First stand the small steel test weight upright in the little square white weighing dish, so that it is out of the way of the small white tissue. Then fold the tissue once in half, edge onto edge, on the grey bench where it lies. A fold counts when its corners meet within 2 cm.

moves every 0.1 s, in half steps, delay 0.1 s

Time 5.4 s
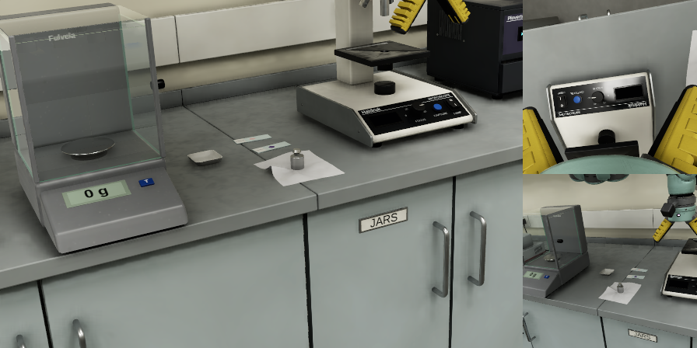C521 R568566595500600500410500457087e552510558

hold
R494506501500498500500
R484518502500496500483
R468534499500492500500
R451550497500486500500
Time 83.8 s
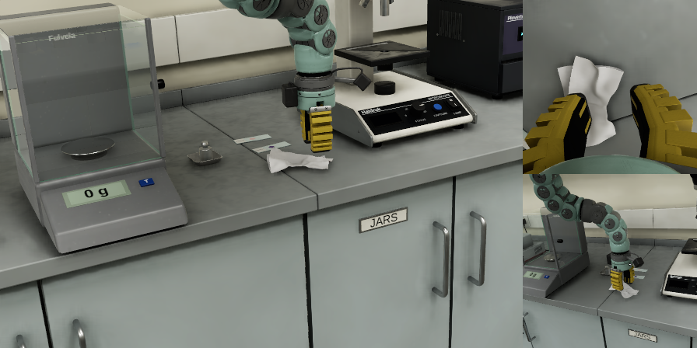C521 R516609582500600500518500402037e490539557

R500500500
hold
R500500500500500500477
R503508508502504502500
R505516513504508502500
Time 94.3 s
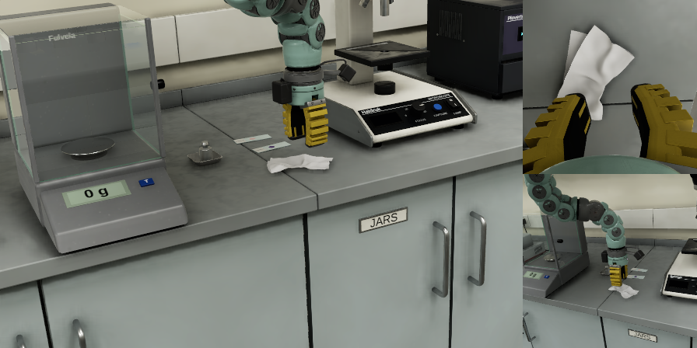C521 R513607583500600500551500414038e495539551

R543512546500496500500e543516546
R534508539500496500500e532510537
R523506524
R511502513
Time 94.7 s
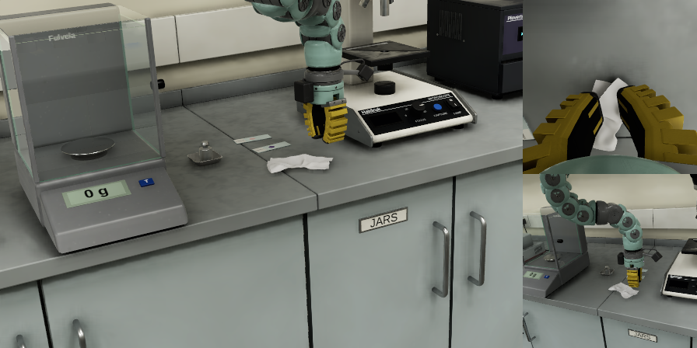C521 R523610594500600499555500416016e505543562

hold
hold
hold
R498514498
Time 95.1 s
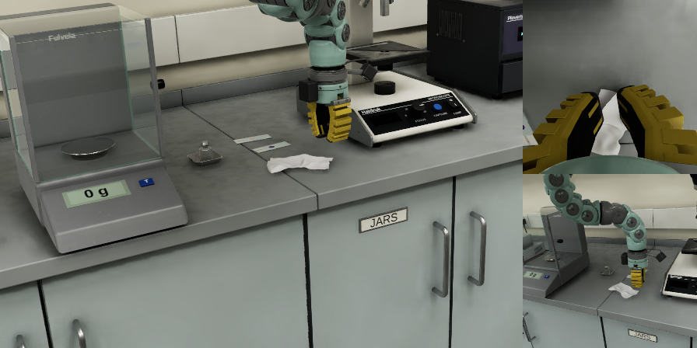C521 R524611595500600499555500416016e506543562

R494528497
R493530495
R496528496
R498526498
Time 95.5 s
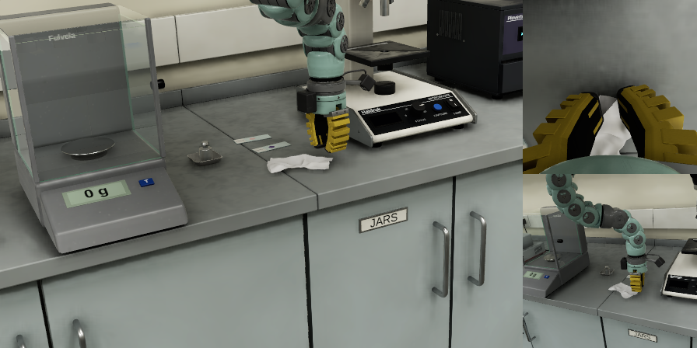C521 R523617594500600500555500416016e506545563

R498520496
R500510500502500500500
hold
hold
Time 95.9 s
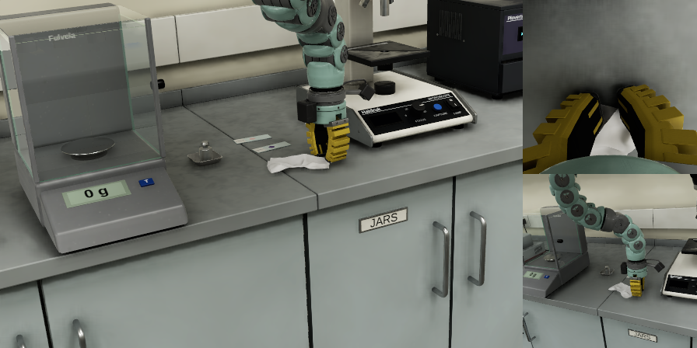C521 R522620594500600500555500416016e507546564

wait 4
R500502500
hold
hold
hold
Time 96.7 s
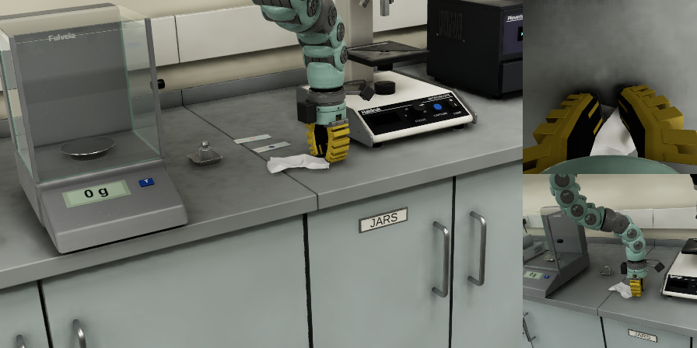C521 R522620594500600500555500416016e507546564

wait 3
R500500500500500500492
R500500500500500500492
R500500500500500500492
R500500500500500500493
hold
hold
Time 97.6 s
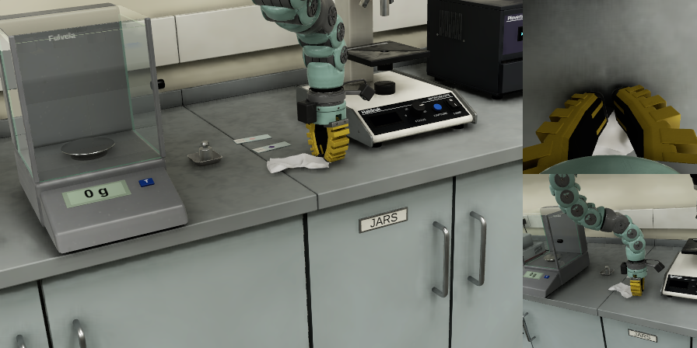C521 R522620594500600500555500416008e507546564

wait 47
R498500500
hold
hold
hold
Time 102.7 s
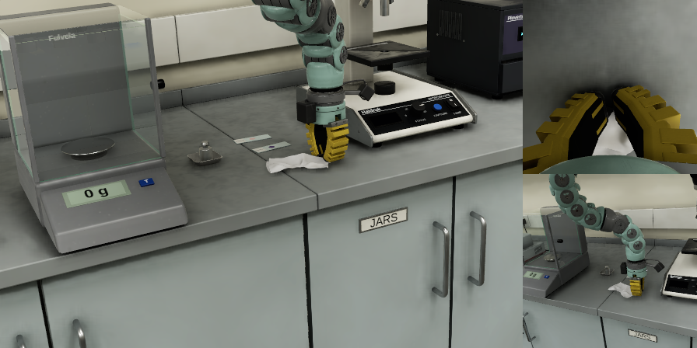C521 R522620594500600500555500416007e507546564

R500500498
hold
R500498500
R500494500500500500505
R500492500
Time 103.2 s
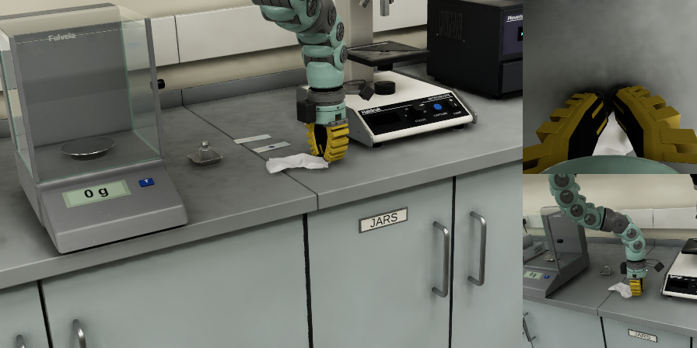C521 R522619594500600500555500416007e507546563

R500492500
R500494500
R500494500
R500482500
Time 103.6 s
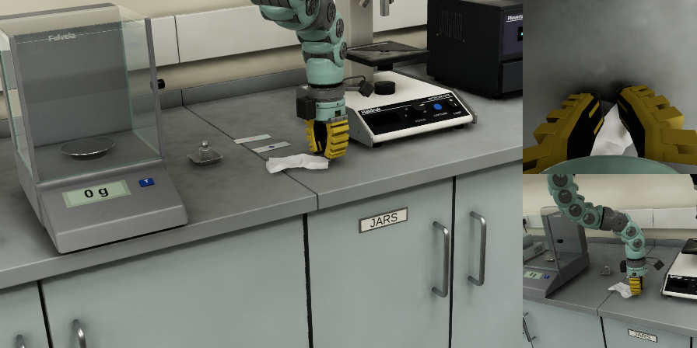C521 R522618594500600500555500417014e506545562

R502470498500500500512e489490493
R506468479e495488476
R514468460e511488453
R519470436e525484429
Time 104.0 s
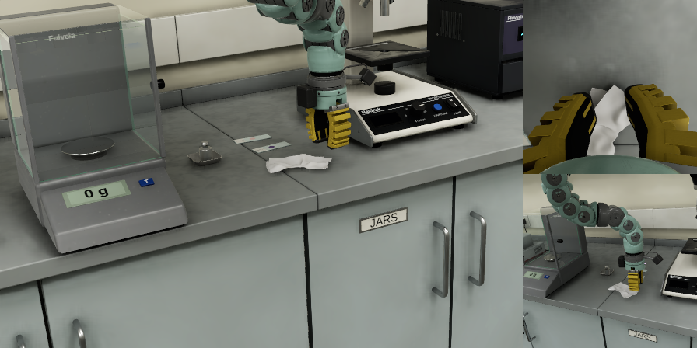C521 R523610590500600500555500417028e506543556

R522472427e526478423
R517478438e518478440
R512486459e516482458
R506494479e512490477
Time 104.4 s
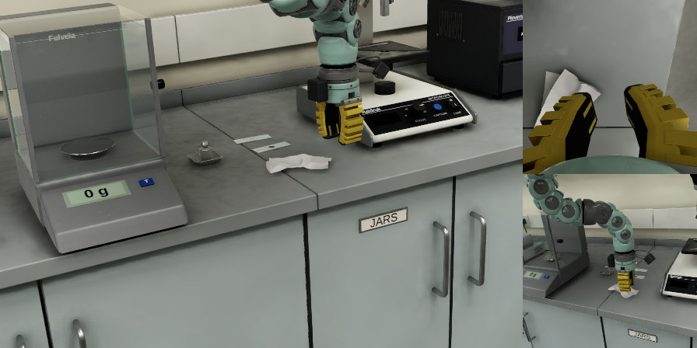C521 R527605577499600500556500417028e510538543

hold
R500500500
hold
R500500502500500498487
R497504512
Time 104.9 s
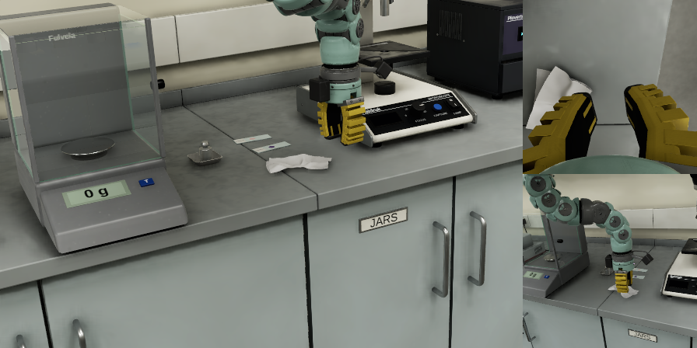C521 R527605576500600500555500417028e511538542

R491508527
R483516546500498500500
R476522559498498500500
R476522557498498500500
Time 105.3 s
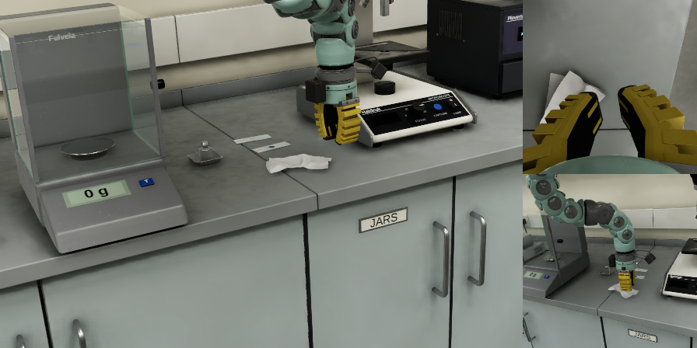C521 R524608583500600500556500417017e510541550

R480520553500498500500
R485522532500498500500
R494522519
R496524502
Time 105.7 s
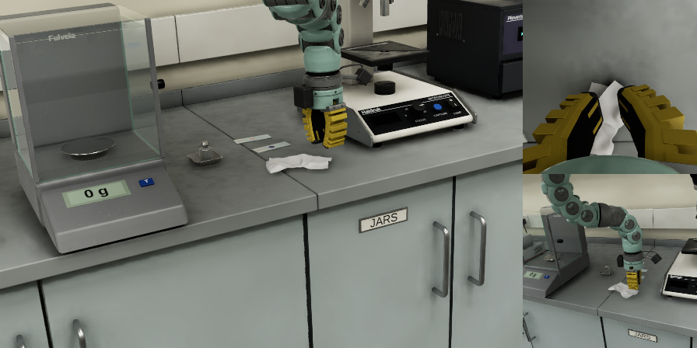C521 R521613593501600499557499418017e510544559

R498524502e495508513
R500524502
R500522498
R500512500
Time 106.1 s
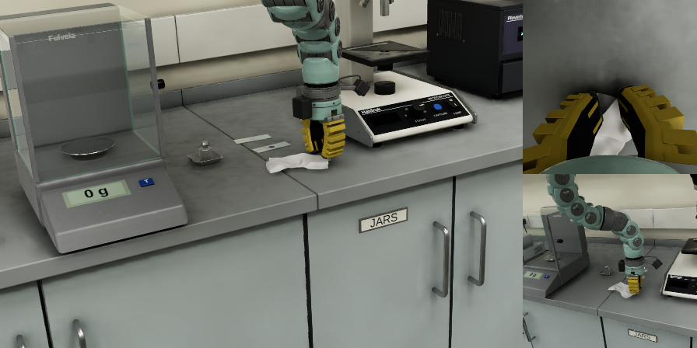C521 R520618593500600499557499418017e509545561

hold
R500500498
hold
hold
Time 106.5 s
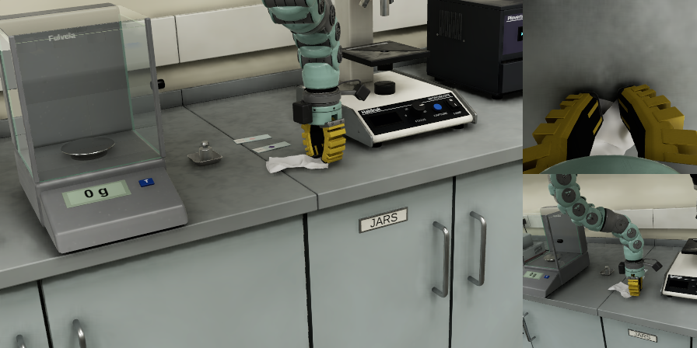C521 R520620593501600499557499418017e510546561

hold
hold
hold
R500502500
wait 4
R500502498500500500492
R500502498500500500492
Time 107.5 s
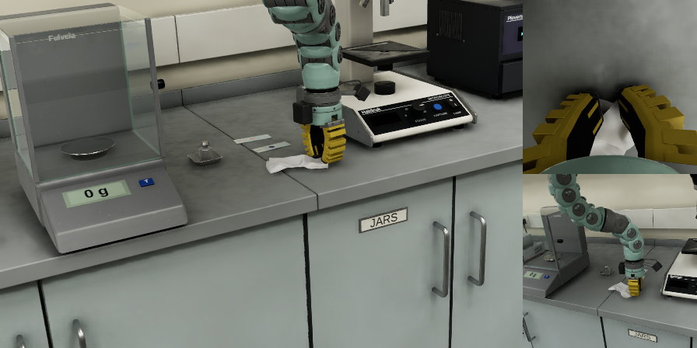C521 R520620593500600499557499418017e510546561

R498502498500500500491
R498502500500500500492
R500500500500500500495
R500500500500500500495
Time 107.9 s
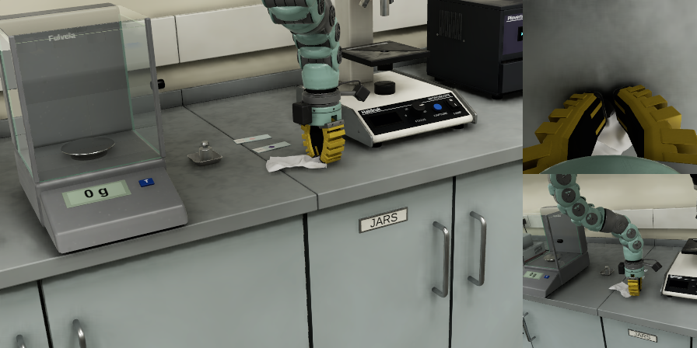C521 R520620593500600500557499418010e510546561

R500502500500500500495
hold
hold
hold
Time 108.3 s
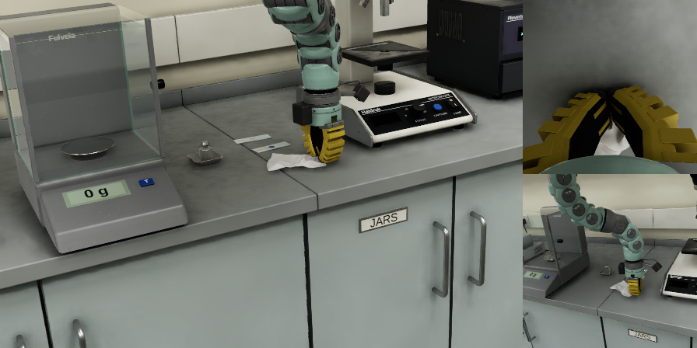C521 R520620593500600500557499418002e510546561

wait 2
R500496500
R500492500500500500512
R500492500
R500494500
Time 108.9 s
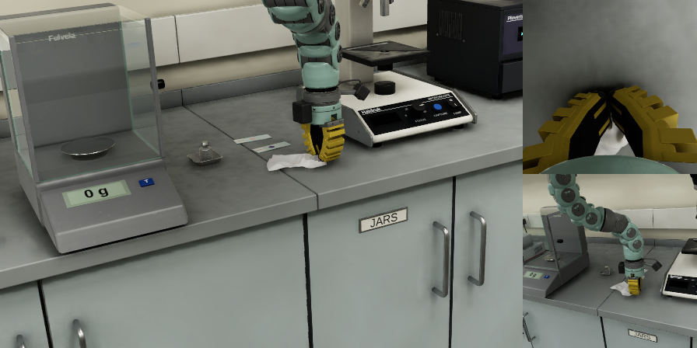C521 R520619593500600499557499418002e509545561

hold
R500496502
hold
R500494500
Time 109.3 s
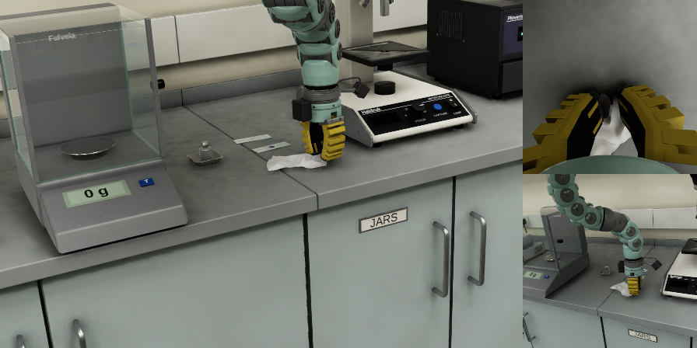C521 R520618593500600499557499418016e509545560

R502484500
R502476498
R503472492498500500500
R508468483498500500510
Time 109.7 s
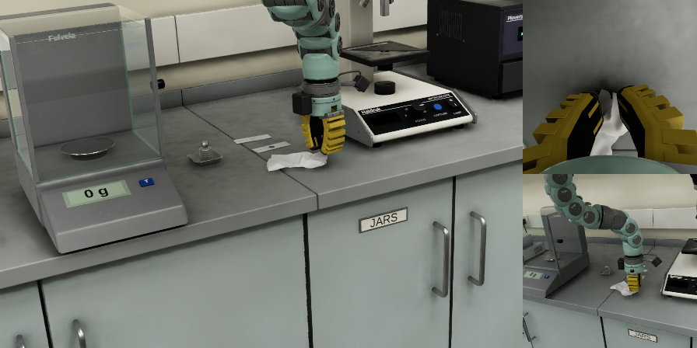C521 R520614593500600499557499418016e509544558

R520472464
R526478443e507486449
R530480438e506484447
R528482441
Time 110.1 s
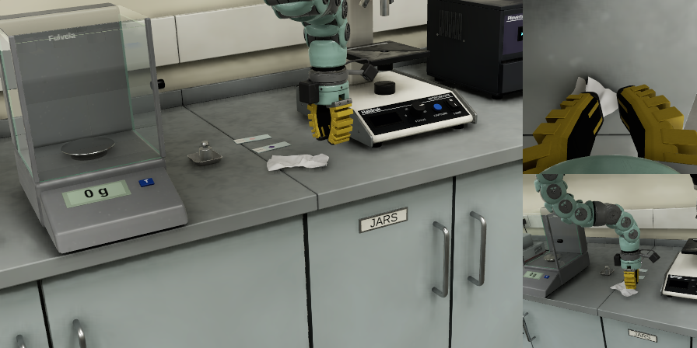C521 R525608584500600499557499418024e511540548

R521486453
R513490468
R508496485
R504500496
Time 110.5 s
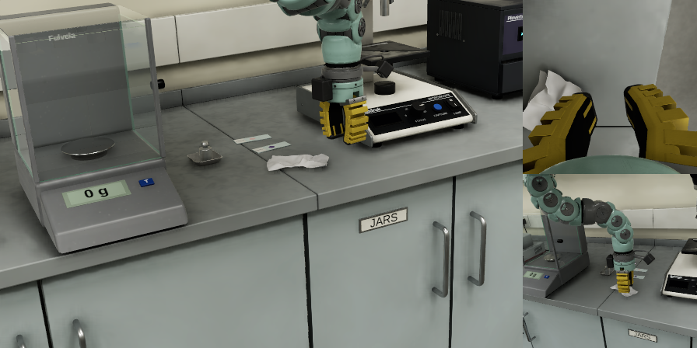C521 R528605575500600499557499418028e513537542

hold
hold
R502488498500502498540
R502476496500502498540
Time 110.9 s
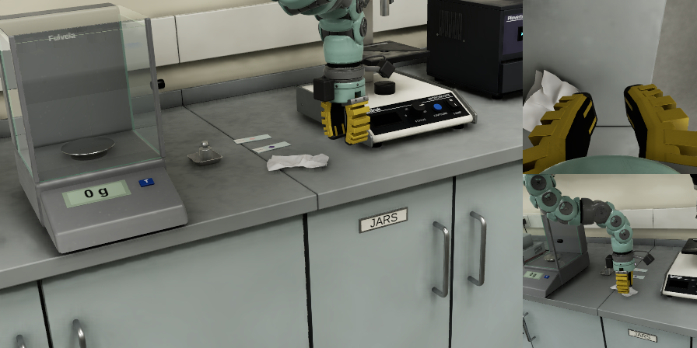C521 R528604575501600499557499418028e512537541

R501464494500500500540
R501458492500500500540e508472483
R499462492500500500540e506474485
R497474492498500500532
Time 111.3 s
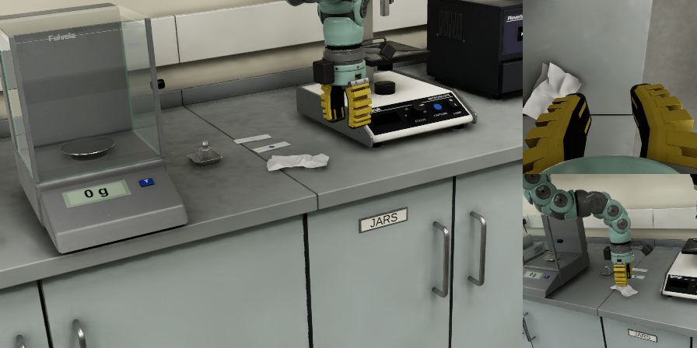C521 R528595574501600500557499418046e513532538

R498486496
hold
hold
hold
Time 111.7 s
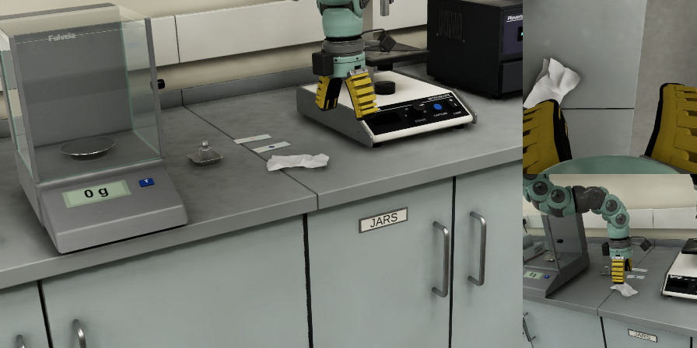C521 R528594574501600499557499418071e513531538

hold
hold
hold
hold
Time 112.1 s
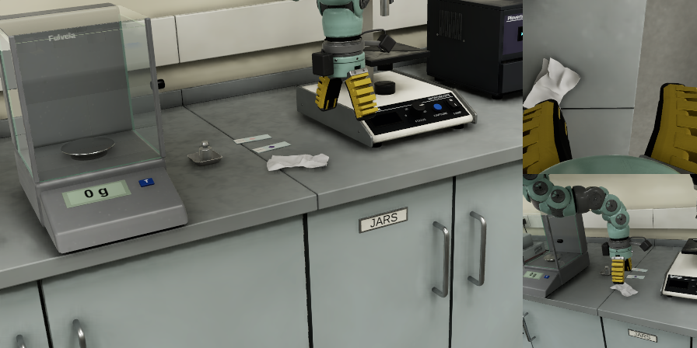C521 R528594573501600499557499418071e513531538

hold
hold
hold
hold
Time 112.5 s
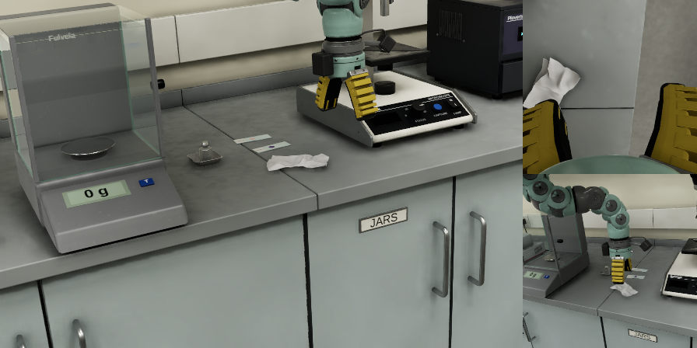C521 R528594573501600499557499418071e513531538

done
